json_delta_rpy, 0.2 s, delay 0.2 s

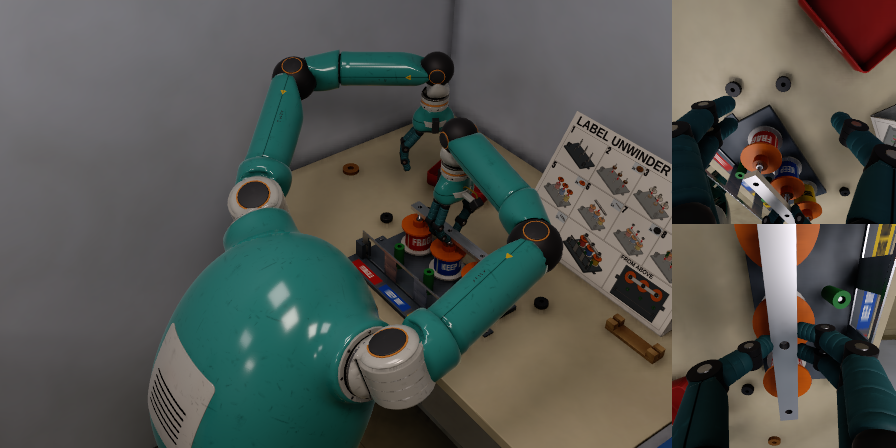R 454 112 978, 0 1 -100, -100 -5 0, 17, tips 0 -17 144, 12 17 146, -12 17 146. L 544 309 1005, 0 1 -100, 87 -49 -1, 91, tips 0 55 145, 12 -53 146, -12 -54 146. Base. Camera -437 -959 2104, 39 68 -63, 86 -51 -2

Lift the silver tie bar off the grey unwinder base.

{"right": {"position": {"x": -5.7, "y": -21.0, "z": 16.3}, "grip": 0.02}, "left": {"position": {"x": -3.9, "y": -7.1, "z": -0.2}, "grip": 0.73}}
